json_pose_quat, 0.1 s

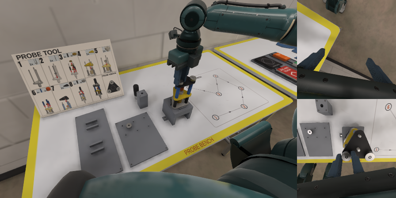R 414 -315 1040, 0 0 -100, 20 -98 0, 24. L 278 361 967, 0 -1 -100, -29 96 -1, 110. Base. Head -26 46. Camera 102 -35 1353, 63 -30 -72, -43 -90 0
{"right": {"position": [0.414, -0.315, 1.040], "rotation": [0.001, -0.995, -0.100, -0.001], "gripper": 0.024}, "left": {"position": [0.278, 0.361, 0.967], "rotation": [0.000, 0.147, -0.989, 0.003], "gripper": 0.110}, "base": [0.000, 0.000, 0.000], "head": [-0.450, 0.798]}

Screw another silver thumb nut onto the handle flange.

{"right": {"position": [0.414, -0.316, 1.039], "rotation": [0.001, -0.999, 0.036, -0.001], "gripper": 0.000}}
